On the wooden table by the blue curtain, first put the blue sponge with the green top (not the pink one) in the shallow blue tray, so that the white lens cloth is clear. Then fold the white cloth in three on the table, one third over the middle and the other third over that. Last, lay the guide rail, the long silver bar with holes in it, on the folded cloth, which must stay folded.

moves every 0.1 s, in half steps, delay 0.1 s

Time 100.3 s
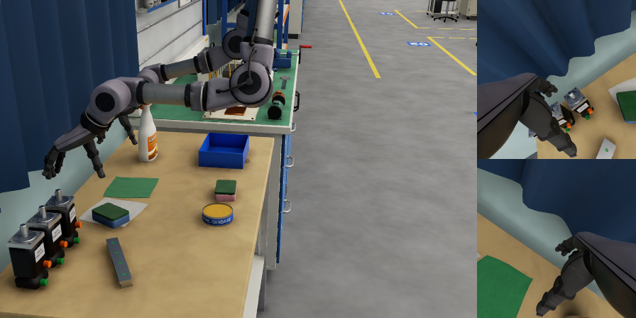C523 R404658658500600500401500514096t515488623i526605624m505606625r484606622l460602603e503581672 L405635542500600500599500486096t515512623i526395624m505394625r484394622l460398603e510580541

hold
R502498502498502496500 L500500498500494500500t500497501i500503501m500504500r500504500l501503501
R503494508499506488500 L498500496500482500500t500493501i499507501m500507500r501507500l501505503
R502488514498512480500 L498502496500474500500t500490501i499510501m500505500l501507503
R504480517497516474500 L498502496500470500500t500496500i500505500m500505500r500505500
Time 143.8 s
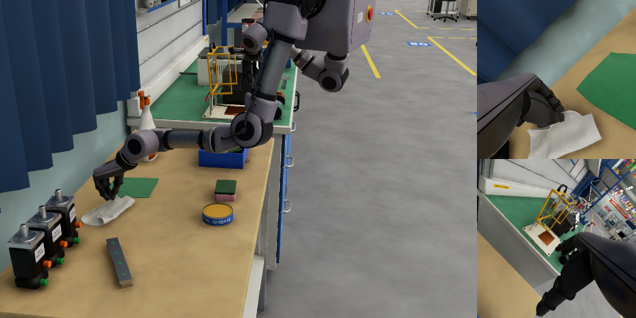C523 R515630750505600507493493599096t515488623i526605624m505606625r484606622l460602603e590615713 L408681603489599503595512471000t514462626i521448626m505451626r488457556l472460551e513618575

L512498501503464512500
L512500501501464512500
L510498503499464514500
L510500501499464514500
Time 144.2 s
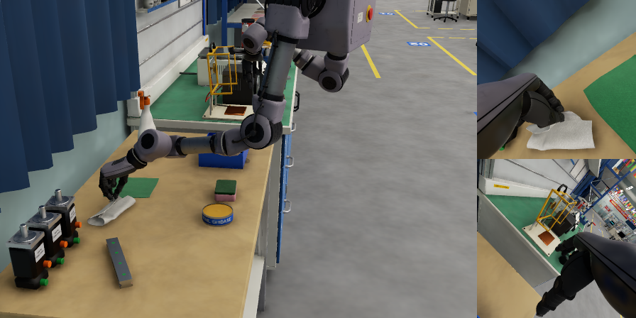C523 R515630750505600507493493599096t515488623i526605624m505606625r484606622l460602603e590616713 L410680603479598499598521500000t514462625i521448626m505451626r488457556l472460551e520620580

L510500501499464512500
L510502501499464512500
L510500501497464512500
L510502501497464512500
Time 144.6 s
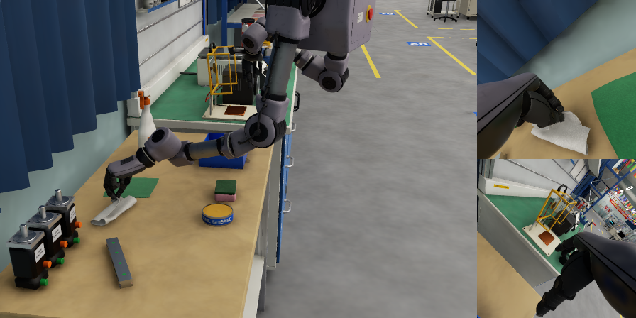C523 R515630750505600507493493599096t515488623i526605624m505606625r484606622l460602603e590616713 L412680603471595492592530525000t514462625i521448626m505451626r488457556l472460551e522620586

L508500501497464510500
L508502503497464508500
L508502501495464508500
L510502501495462508500
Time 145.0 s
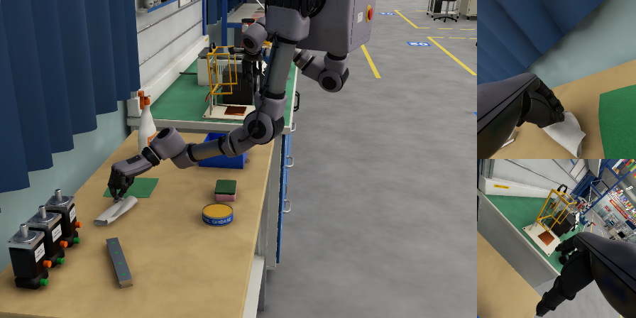C523 R515630750505600507493493599096t515488623i526605624m505606625r484606622l460602603e590616713 L414680603469593483582536545000t514462625i521448626m505451626r488457556l472460551e520620591

L508502501495464506500
L508502503495470506500
L504500502496478504500
hold
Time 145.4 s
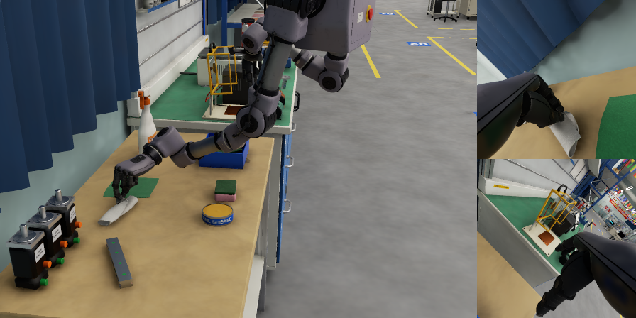C523 R515630750505600507493493599096t515488623i526605624m505606625r484606622l460602603e590616713 L416681603470591472567541562000t515462625i521448626m505451626r488457556l472460551e515618598

L500500500
hold
hold
L502508500502500498500
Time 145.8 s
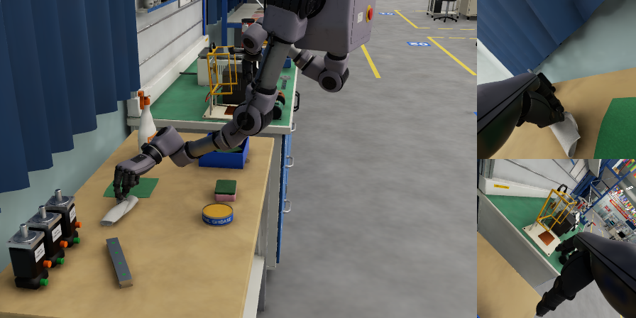C523 R515630750505600507493493599096t515488623i526605624m505606625r484606622l460602603e590616713 L416681603470591470563542565000t515462625i521448626m505451626r488457556l472460551e514617600

L502514500
L502510500502500498500
L500504500
hold
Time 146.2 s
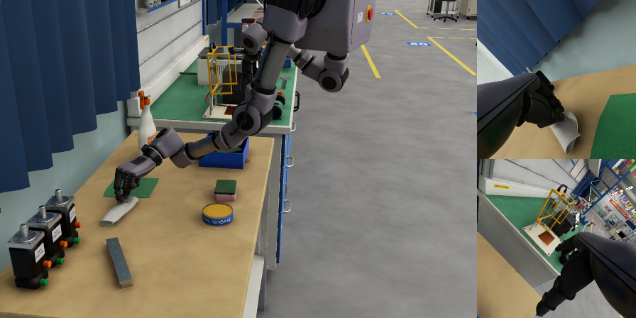C523 R515630750505600507493493599096t515488623i526605624m505606625r484606622l460602603e590616713 L416682603471591471564541565000t515462625i521448626m505451626r488457556l472460551e513617600

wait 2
Lt501489496i500503498m500504497r500500501l500500501
Lt501498498i500496500m500496499r500501505l500501504
Lt501507499i501490500m500487499r500500507l500501504
Lt500510500i501489500m500486500r500502508l501502506
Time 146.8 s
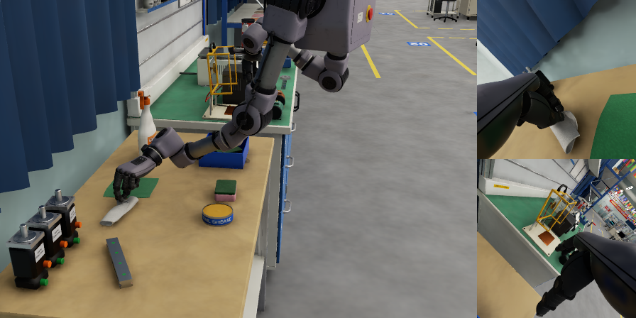C523 R515630750505600507493493599096t515488623i526605624m505606625r484606622l460602603e590616713 L416682603472591471564541565000t515461624i521446626m505448625r488458559l472461553e513617600

Lt500510500i501491500m500489500r500502506l500502505
Lt500505500m500496500
Lt500501500l500500502
hold
hold
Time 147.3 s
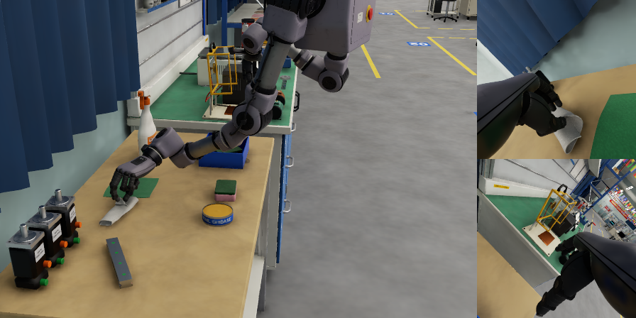C523 R515630750505600507493493599096t515488623i526605624m505606625r484606622l460602603e590616713 L416682603472591471564541565021t515471624i522435626m505436625r489460566l473462559e513617600

L490488495502504496500
L479478490505508494500
L469486485507508493500
L469502487507506495500
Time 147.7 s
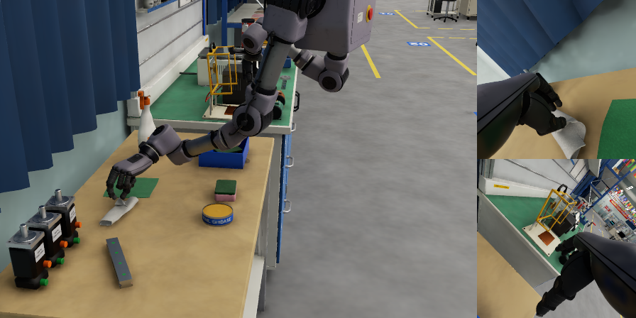C523 R515630750505600507493493599096t515488623i526605624m505606625r484606622l460602603e590615713 L413680601474593475568536564021t515471625i522435626m505436625r489460566l473462560e513617598

L481516492504504496500
L494522497
L506518503
L509510507
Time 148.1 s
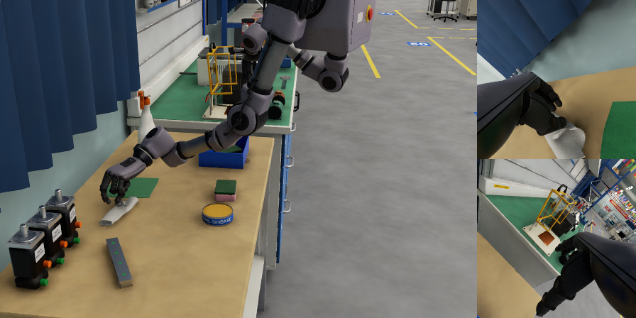C523 R515630750505600507493493599096t515488623i526605624m505606625r484606622l460602603e590616713 L411683600475594477570534563020t515471625i522435626m505436625r489460566l473462560e510617597

L513506509
L515502512
L517500514
L517500512
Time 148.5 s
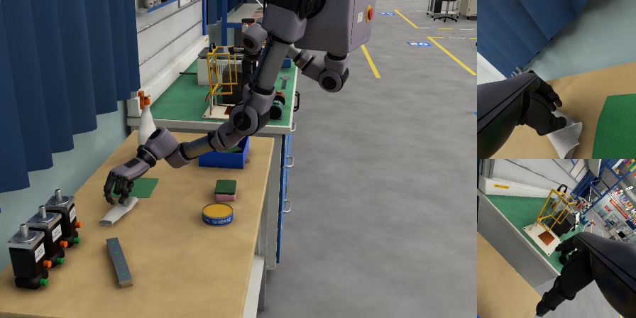C523 R515630750505600507493493599096t515488623i526605624m505606625r484606622l460602603e590616713 L414684603475594477570534563020t515471625i522435626m505436625r489460566l473462560e512617598

L517500512
L515500510
L509500507
hold
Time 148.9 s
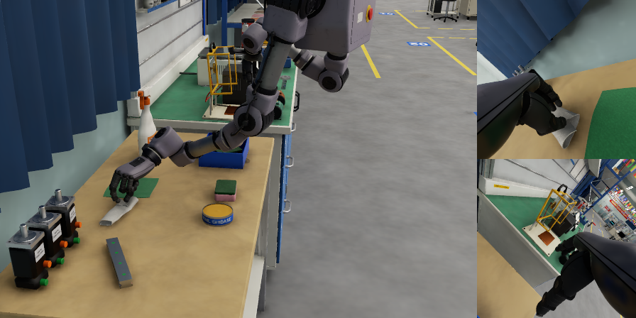C523 R515630750505600507493493599096t515488623i526605624m505606625r484606622l460602603e590616713 L417684605475594477570534563020t515471625i522435626m505436625r489460566l473462560e515618599

hold
hold
hold
L498494498509494493500
L496488496520488484500
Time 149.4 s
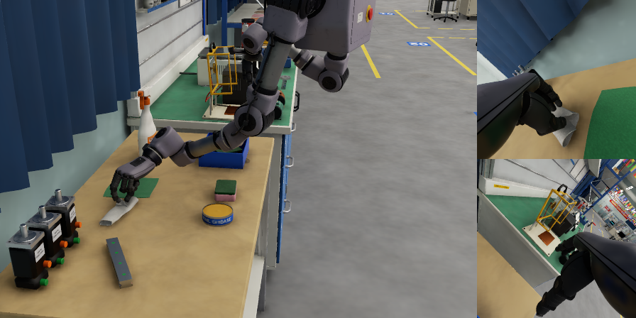C523 R515630750505600507493493599096t515488623i526605624m505606625r484606622l460602603e590616713 L417684605475594478570533564020t515471625i522435626m505436625r489460566l473462560e515618599

L495482493526484481500
L495482493528484479500
L497484492529482477500
L497486492529482477500
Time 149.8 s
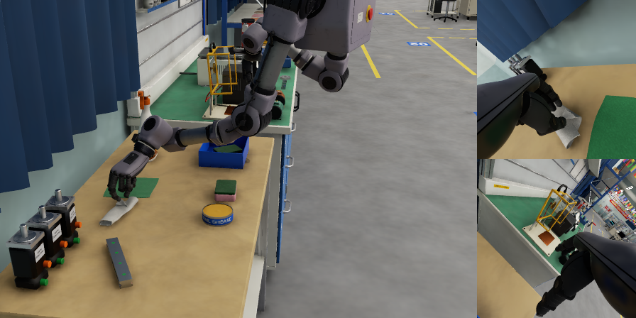C523 R515630750505600507493493599096t515488623i526605624m505606625r484606622l460602603e590615713 L417681604491599495565510576020t515471625i522435626m505436625r489460566l473462560e513617598

L497490490528484479500
L498492486528484479500
L498494484526484479500
L498498482529484477500
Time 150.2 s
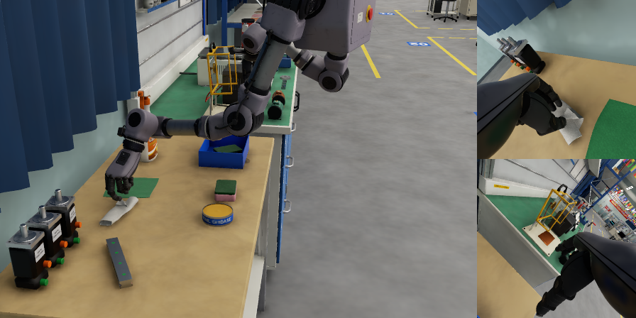C523 R515630750505600507493493599096t515488623i526605624m505606625r484606622l460602603e590615713 L417679602505599515555485582020t515471625i522435626m505436625r489460566l473462560e507616594

L498502480529484477500
L498504482526484479500
L499510488518490486500
L501518494507496495500
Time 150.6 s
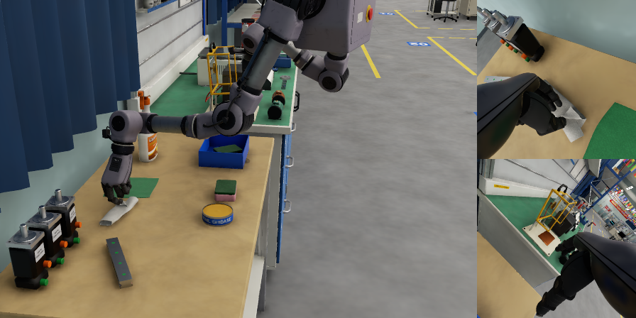C523 R515630750505600507493493599096t515488623i526605624m505606625r484606622l460602603e590615713 L417680599517592535541461582020t515471625i522435626m505436625r489460566l473462560e500614587

L502522498
L500522500
L500514502500500500500
L502508504
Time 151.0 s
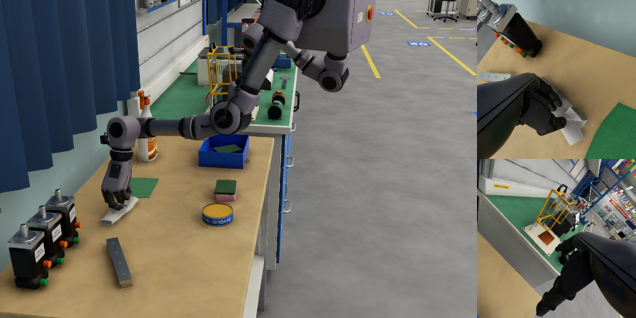C523 R515630750505600507493493599096t515488623i526605624m505606625r484606622l460602603e590616713 L417684599518591536540459582020t515471625i522435626m505436625r489460566l473462560e498613586

L505504509
L507502513
L506500517
L506500515
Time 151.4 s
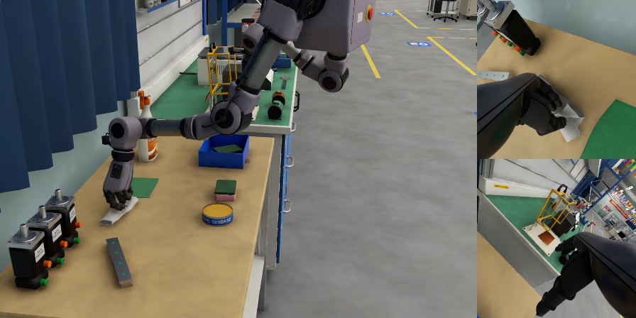C523 R515630750505600507493493599096t515488623i526605624m505606625r484606622l460602603e590616713 L418684601518591537540459582020t515471625i522435626m505436625r489460566l473462560e499613588

L506500515
L507500513
L503500510
L502500504
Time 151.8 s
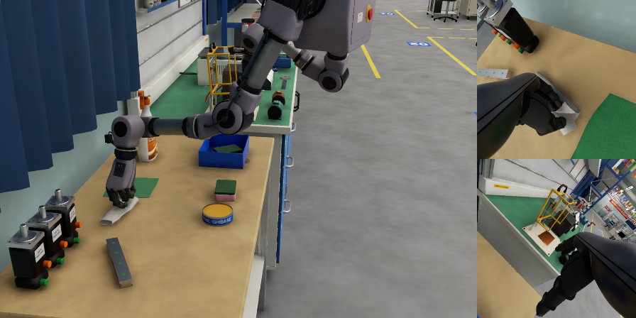C523 R515630750505600507493493599096t515488623i526605624m505606625r484606622l460602603e590616713 L419684604518591536540459582020t515471625i522435626m505436625r489460566l473462560e500614589

L500500500
hold
hold
L503498508
L506498515
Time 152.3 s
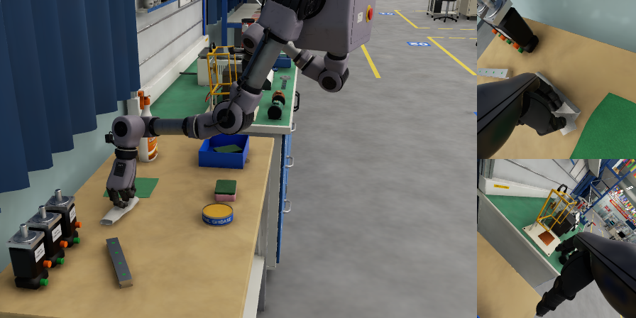C523 R515630750505600507493493599096t515488623i526605624m505606625r484606622l460602603e590616713 L419684604518591536540459582020t515471625i522435626m505436625r489460566l473462560e500614590

L510498519
L510498517
L512496517
L514496516
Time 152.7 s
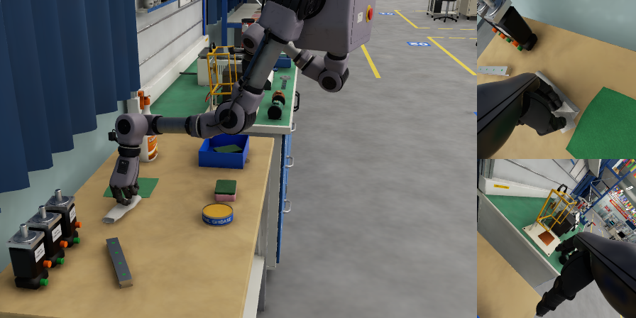C523 R515630750505600507493493599096t515488623i526605624m505606625r484606622l460602603e590616713 L421684608518591536540460582020t515471625i522435626m505436625r489460566l473462560e502614592

L516496516
L516498518
L516496518
L516492516
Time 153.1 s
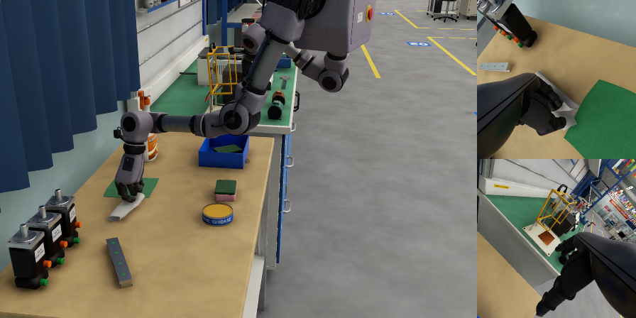C523 R515630750505600507493493599096t515488623i526605624m505606625r484606622l460602603e590616713 L425683612518591536540460582020t515471625i522435626m505436625r489460566l473462560e505615593

L517482514
L517472512
L512468501494508503500
L507470489485518508500
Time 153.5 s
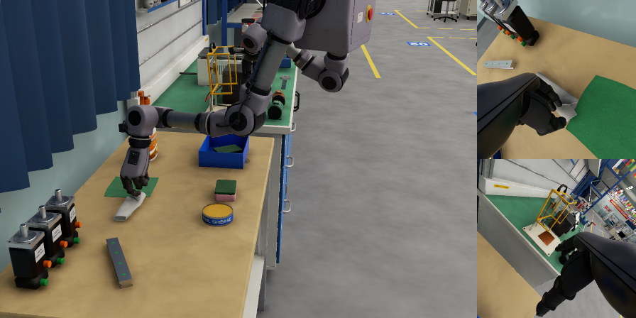C523 R515630750505600507493493599096t515488623i526605624m505606625r484606622l460602603e590616713 L428678614517592535542461582020t515471625i522435626m505436625r489460566l473462560e510617595

L504474480480524514500
L502478478480526514500
L501480476480526514500
L501480474480526516500
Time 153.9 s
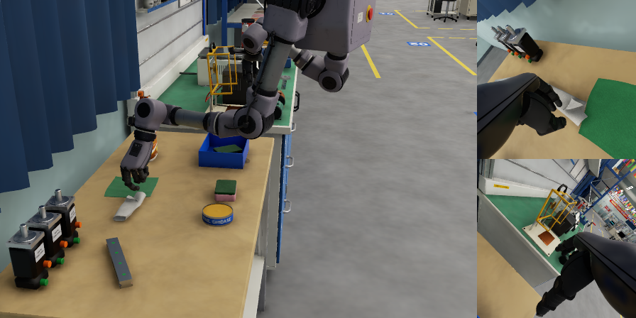C523 R515630750505600507493493599096t515488623i526605624m505606625r484606622l460602603e590616713 L429673610514597520557475578020t515471625i522435626m505436625r489460566l473462560e514618595

L503482476480524514500
L502486480485520510500
L499492490491512507500
L500496496
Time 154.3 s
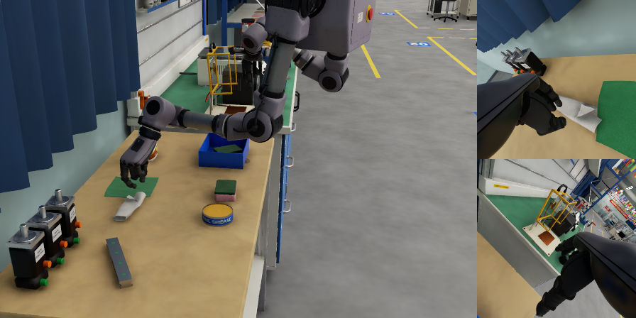C523 R515630750505600507493493599096t515488623i526605624m505606625r484606622l460602603e590615713 L428670604507600507571490570020t515471625i522435626m505436625r489460566l473462560e520620593

hold
hold
L488514503509492491500
L477528506520484484500
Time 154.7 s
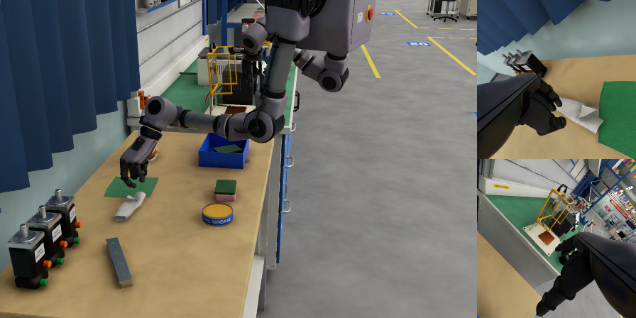C523 R515630750505600507493493599096t515488623i526605624m505606625r484606622l460602603e590616713 L429670604507600506571491570020t515471625i522435626m505436625r489460566l473462560e521620593

L467530505524480480500
L471532505524482478500
L477532506520486482500
L483534504516488486500
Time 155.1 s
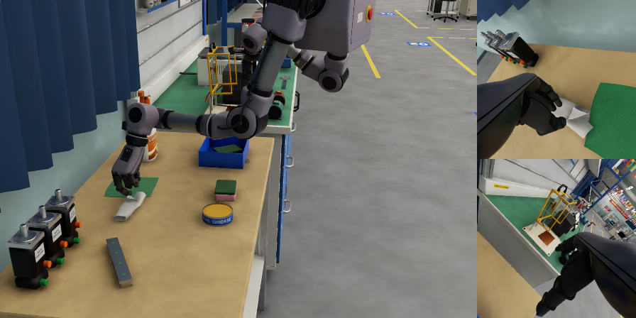C523 R515630750505600507493493599096t515488623i526605624m505606625r484606622l460602603e590616713 L423677606519595525559469575020t515471625i522435626m505436625r489460566l473462560e510617591

L493532505
L498532504
L503522508
L505512511
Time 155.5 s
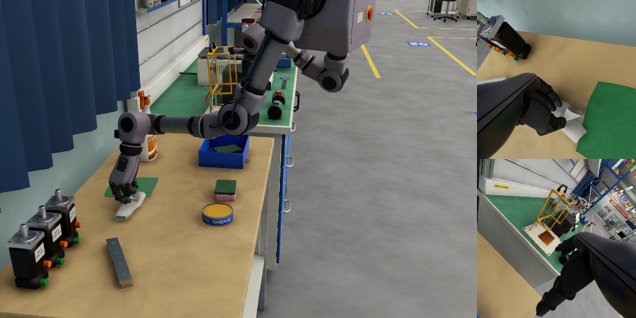C523 R515630750505600507493493599096t515488623i526605624m505606625r484606622l460602603e590616713 L422684608522593530554463575020t515471625i522435626m505436625r489460566l473462560e504615591

L504504515
L504502515
L504498515
L507494513
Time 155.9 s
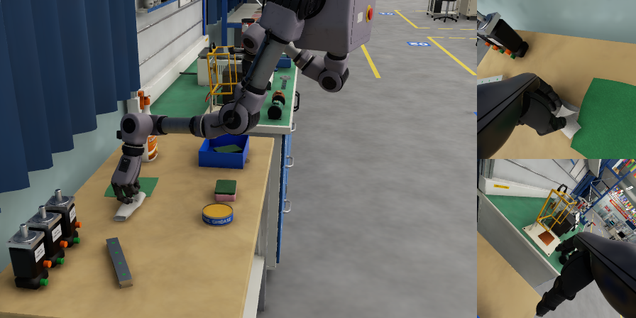C523 R515630750505600507493493599096t515488623i526605624m505606625r484606622l460602603e590616713 L423684610522593530554463575020t515471625i522435626m505436625r489460566l473462560e504615593

L507490511
L505488509
L505486509
L507486509
